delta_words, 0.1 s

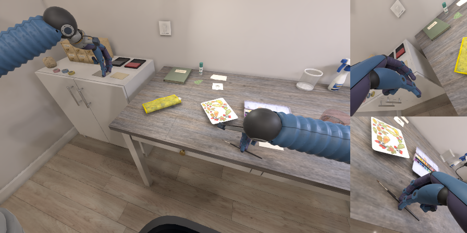R 242 507 352, -2 100 -4, 55 4 84, 0, tips 15 32 144, 23 47 142, 6 46 142, -9 32 65. L -335 301 644, 0 100 0, -15 0 -99, 24, tips 15 -22 144, 23 -62 142, 6 -61 142, -9 -32 70. Camera 522, -4 68 73, 100 5 0

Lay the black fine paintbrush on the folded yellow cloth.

R left 3 down 1 near 5 cw 9t500506500i500499500m500497499r500501497 L right 0 open 1t500501499i500500500r500500500
